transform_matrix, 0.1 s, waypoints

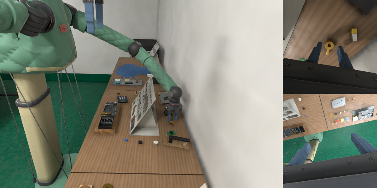R 469 -588 689, 0 0 -100, 0 -100 0, 110. L 845 -74 33, 0 0 -100, 92 39 0, 42. Base. Camera 603 -1183 745, 1 91 -42, 100 0 3
right matrix: 1.000 0.000 -0.003 0.469 0.000 -1.000 0.002 -0.588 -0.003 -0.002 -1.000 0.689; gripper: 0.110
left matrix: -0.389 0.921 -0.004 0.845 0.921 0.389 0.001 -0.074 0.002 -0.003 -1.000 0.033; gripper: 0.042
base: 0.000 0.000 0.000

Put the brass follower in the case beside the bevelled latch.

right matrix: 1.000 0.000 -0.001 0.469 0.000 -1.000 0.001 -0.589 -0.001 -0.001 -1.000 0.689
left matrix: -0.385 0.923 0.002 0.845 0.923 0.385 0.000 -0.074 -0.001 0.001 -1.000 0.030
base: 0.000 0.000 0.001
